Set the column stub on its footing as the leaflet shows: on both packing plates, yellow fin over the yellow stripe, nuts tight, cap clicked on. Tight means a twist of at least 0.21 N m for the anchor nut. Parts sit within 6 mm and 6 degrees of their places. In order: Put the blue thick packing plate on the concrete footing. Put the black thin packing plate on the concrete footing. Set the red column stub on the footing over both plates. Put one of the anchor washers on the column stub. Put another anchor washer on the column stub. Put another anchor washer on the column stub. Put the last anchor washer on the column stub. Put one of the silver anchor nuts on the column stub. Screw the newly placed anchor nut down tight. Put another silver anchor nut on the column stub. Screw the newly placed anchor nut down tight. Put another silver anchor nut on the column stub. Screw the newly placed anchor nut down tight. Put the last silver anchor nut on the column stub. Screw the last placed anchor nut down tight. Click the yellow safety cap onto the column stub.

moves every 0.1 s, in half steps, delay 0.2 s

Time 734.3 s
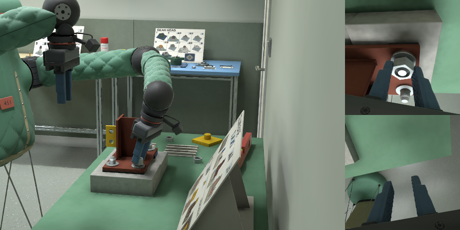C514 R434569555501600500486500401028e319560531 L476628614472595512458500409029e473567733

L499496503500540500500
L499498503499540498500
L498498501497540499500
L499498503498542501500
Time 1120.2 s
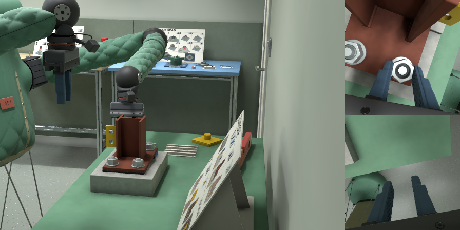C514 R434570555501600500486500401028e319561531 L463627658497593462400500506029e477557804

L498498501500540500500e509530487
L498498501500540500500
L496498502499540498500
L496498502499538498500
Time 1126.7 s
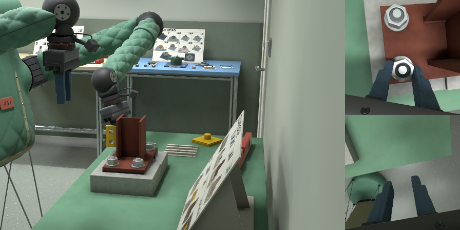C514 R434569555501600500486500401028e319561531 L463628659534592483456500410029e473538785

L499498503500532500500e506516517
L499498503500540500500
L499498503500540500500
L499498503500540500500
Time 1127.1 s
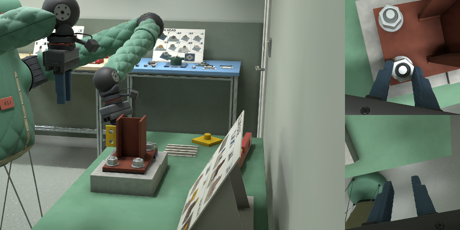C514 R434569555501600500486500401028e319561531 L463628659531592478443500418029e473540788

L499498503500542500500e505522520
L499498503500542500500
L499498503500540500500
L499498503500538500500
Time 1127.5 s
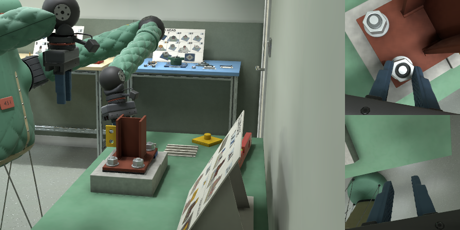C514 R434569555501600500486500401028e319561531 L463628659523592469420499439029e474543794

L499498503500540500500
L499498503499540498500
L499498503499540498500e506524508
L499498503500540500500
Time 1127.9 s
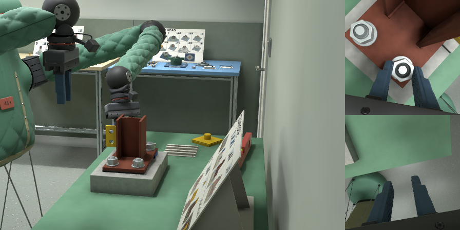C514 R434569555501600500486500401028e319561531 L463628659513592464406499466029e475548800

L499498503500540500500
L499498503499538498500
L499498503499540498500
L499498503500540500500
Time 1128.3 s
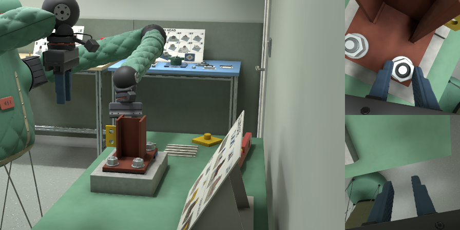C514 R434569555501600500486500401028e319561531 L463628659501592462400499494029e476553803

L499498503499540498500
L499498503499540498500
L499498503499540498500e508526485
L498498501499540498500
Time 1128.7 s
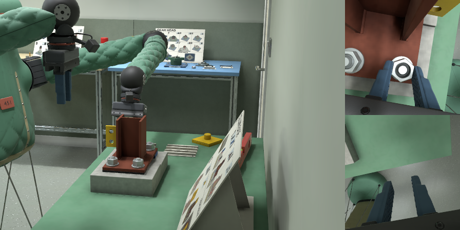C514 R434569555501600500486500401028e319561531 L462628658490592463403500524029e477559804

L498498501501538497500
L498498501499538498500
L496498502500540500500
L496498502500540500500
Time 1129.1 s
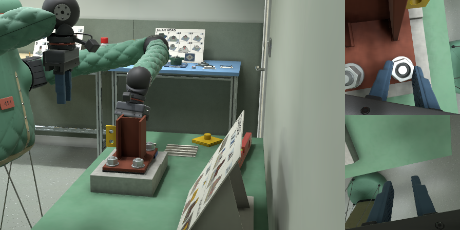C514 R434569555501600500486500401028e319561531 L462628658481593468414500551029e479563803

L496498502499540498500
L496498502499540498500
L496498502500536500500e507520470
L496498502500524500500
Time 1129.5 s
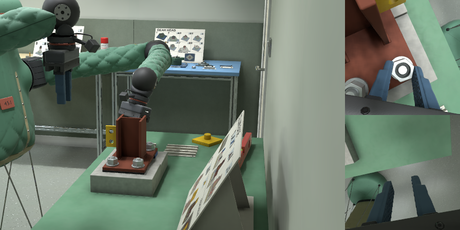C514 R434570555501600500486500401028e319561531 L462628658472593475433500574029e480569800

hold
hold
L496498502498500501515
L496498502498500501513
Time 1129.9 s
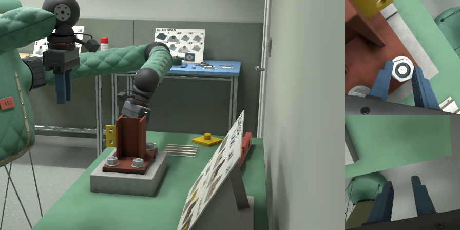C514 R434569555501600500486500401028e319561531 L462628658469593479445500583029e481570797

hold
hold
hold
hold
hold
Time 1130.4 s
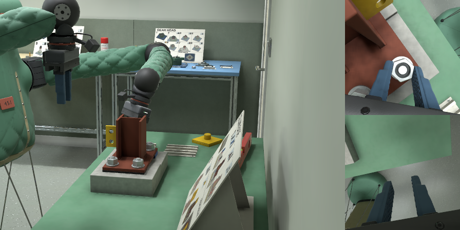C514 R434569555501600500486500401028e319561531 L462628658468593479445500583029e481571797

hold
L499498503500496500500
L499498503500482500500
L499496503500468500500
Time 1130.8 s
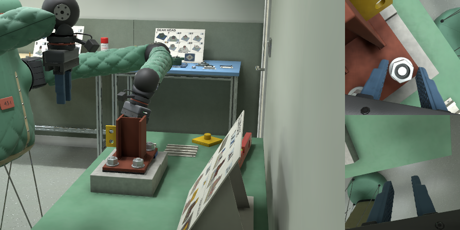C514 R434569555501600500486500401028e319561531 L462628658468592479444500583042e481571797

L499496503499462498500
L498496501499460498500e496484506
L498498501500460500500
L499498503500460500500
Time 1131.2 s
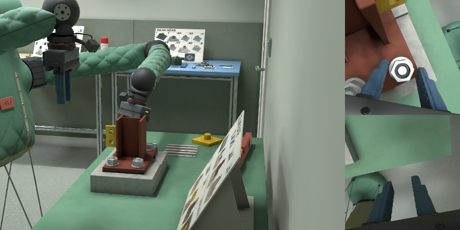C514 R434569555501600500486500401028e319561531 L462628658475593472427500568042e480569800

L499498503500460500500
L499496503500460500500e496478500
L499496503498460501500
L499496503498460501500
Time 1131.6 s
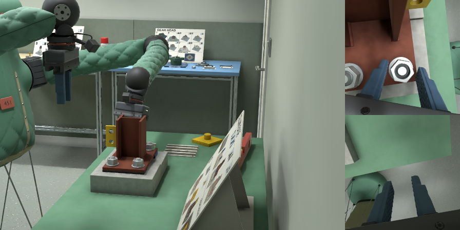C514 R434569555501600500486500401028e319561531 L462628658484593466410500544042e479564803

L499496503500460500500
L499496503500460500500e495472485
L498498501500460500500
L499498503500462500500
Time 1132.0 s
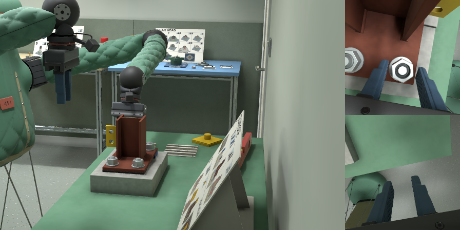C514 R434569555501600500486500401028e319561531 L462628658494593463401500515042e477558804

L497498504499462498500
L499496503499460498500
L499496503500460500500
L497498504500460500500
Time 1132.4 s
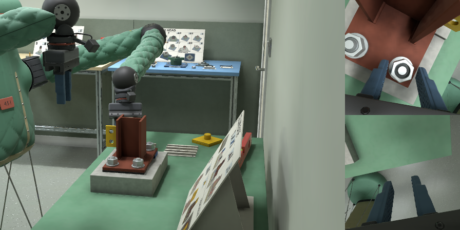C514 R434569555501600500486500401028e319561531 L463628658505592462401500485042e476552802

L500498504500460500500e497478472
L499496503500460500500
L499496503500460500500
L499498503500462500500
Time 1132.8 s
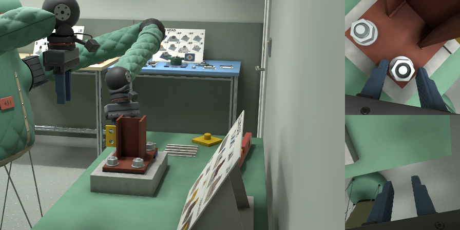C514 R434569555501600500486500401028e319561531 L463628659518592466412500453042e474544798

L501496502500462500500
L499496503500460500500e496484462
L496498502500460500500
L497498504500460500500
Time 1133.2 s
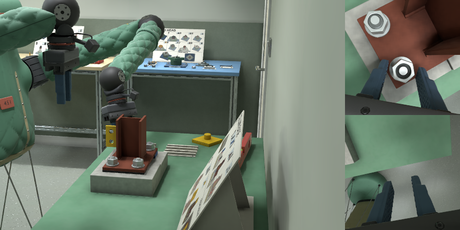C514 R434569555501600500486500401028e319561531 L463628659525592472427499432042e474542794

L499496503500460500500
L499496503500464500500
L499498503500478500500
hold
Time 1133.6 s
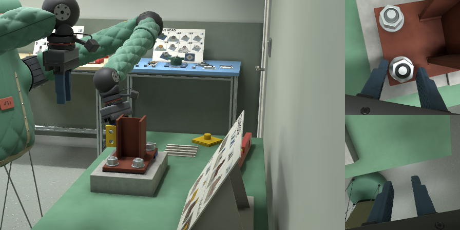C514 R434569555501600500486500401028e319561531 L463628659532593480450499414042e473538787

hold
hold
L497496504500500500496
hold
L498496501500500500496
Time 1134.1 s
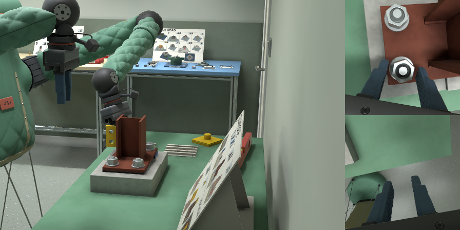C514 R434569555501600500486500401028e319561531 L463628659534593482456499410042e473537785

L498496501500500500495
hold
L499498503499500498496
hold
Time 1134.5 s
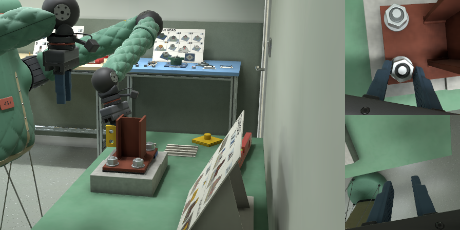C514 R434569555501600500486500401028e319561531 L463628659533593483456499410033e473537785

L497498504500500500496
hold
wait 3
L499498503500516500500e504508503
L499498503500534500500
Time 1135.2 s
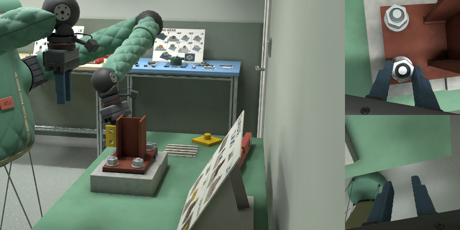C514 R434569555501600500486500401028e319561531 L463628659534592482456499410029e472537785

L499498503500540500500
L499498503500540500500
L498498501500540500500
L498498501500540500500e506520517
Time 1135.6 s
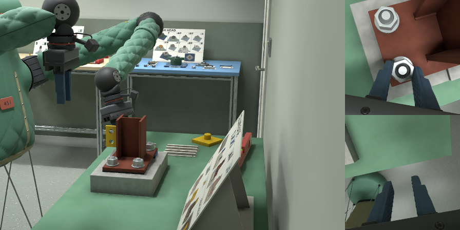C514 R434569555501600500486500401028e319561531 L463628659529592475436499423029e473539789

L498496501500540500500
L498496501502540499500
L498496501500542500500
L496496502499540498500
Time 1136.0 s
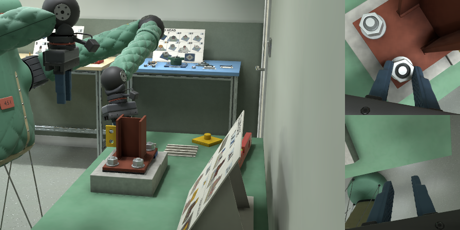C514 R434569555501600500486500401028e319561531 L463628659520593468417499445029e474542795

L496496502499540498500
L496496502500540500500e508528512
L496496502500540500500
L496498502499540498500
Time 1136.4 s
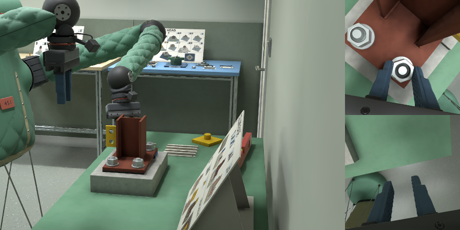C514 R434569555501600500486500401028e319561531 L463628658510593463404500472029e475548800

L496498502499540498500
L496498502500540500500
L496498502500540500500e510532497
L496498502500540500500
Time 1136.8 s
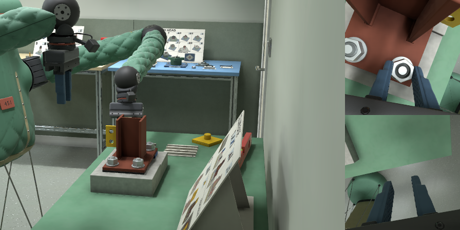C514 R434569555501600500486500401028e319561531 L463628658499593462400500501029e476553803

L496498502500540500500
L496498502500542500500
L496498502499542498500
L496498502499540498500
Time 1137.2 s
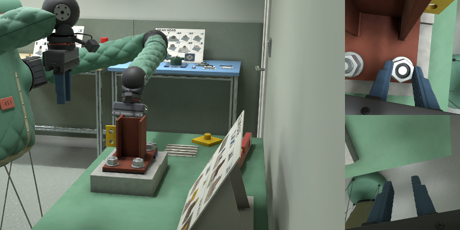C514 R434569555501600500486500401028e319561531 L462628658488593464405500531029e478558803

R497496504 L496498502498540501500e509530482
L496498502498540501500
L496498502500540500500
L497498504500540500500
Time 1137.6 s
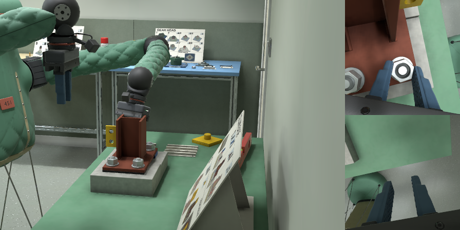C514 R434570555501600500486500401028e319561531 L462628658478593469419500558029e479564802

L496498502499540498500
L496498502499538498500
L496498502498522501500
L496498502498508501500
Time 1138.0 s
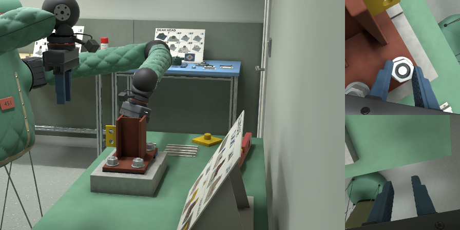C514 R434570555501600500486500401028e319561531 L462628658470593477439500579029e480568798

hold
hold
L499498503
hold
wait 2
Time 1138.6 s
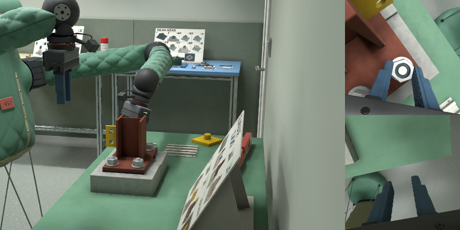C514 R434569555501600500486500401028e319561531 L462628658468593479445500583029e481570797

L498498501500500500515
L498498501500500500513
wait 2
L499496503
hold
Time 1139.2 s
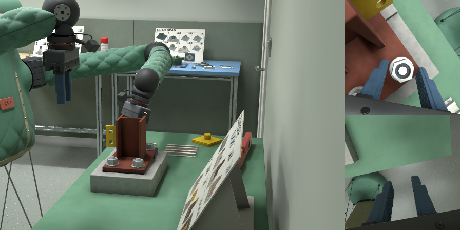C514 R434570555501600500486500401028e319561531 L462628658468593479445500583042e481570797

L497496504500494500500
L497498504500478500500
L499498503499464498500
L499496503499460498500
L499496503500460500500
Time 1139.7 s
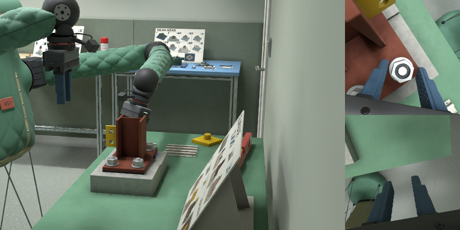C514 R434570555501600500486500401028e319561531 L462628658471593476436500577042e480569799

L498498501500460500500e496482506
L498498501498460501500
L499496503498460501500
L499496503500460500500
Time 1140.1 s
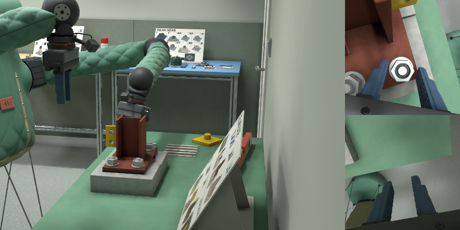C514 R434569555501600500486500401028e319561531 L462628658478593469418500558042e479565801

L499496503500460500500
L499496503500462500500e495474494
L499496503500460500500
L499496503500460500500
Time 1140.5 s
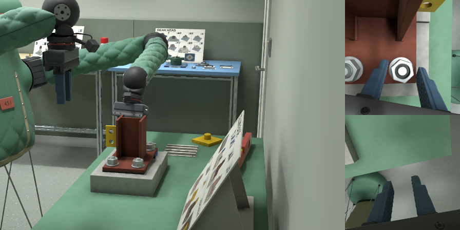C514 R434569555501600500486500401028e319561531 L462628658488593464405500531042e478560803

L499496503499460498500
L499498503499462498500
L497498504500462500500
L499498503500460500500
